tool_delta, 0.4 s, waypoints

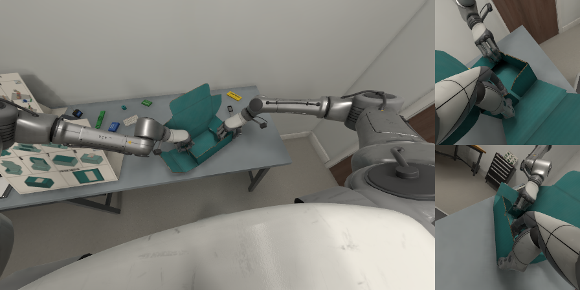R 58 634 439, -14 99 -4, -96 -14 -24, 52, tips 13 17 134, 24 85 135, 7 87 135, -11 89 132. L -159 641 376, 0 100 0, -91 0 -42, 0, tips 19 -43 121, 19 -58 122, 7 -48 68, -11 -47 60. Base. Head -13 58. Camera 682, 0 85 53, 100 0 0

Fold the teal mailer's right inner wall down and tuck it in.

R497491500499500500512t499492500i501509500m499506500r499503499 L501501505500501501501t501481491i505521486m500500500r500501501 B500500500
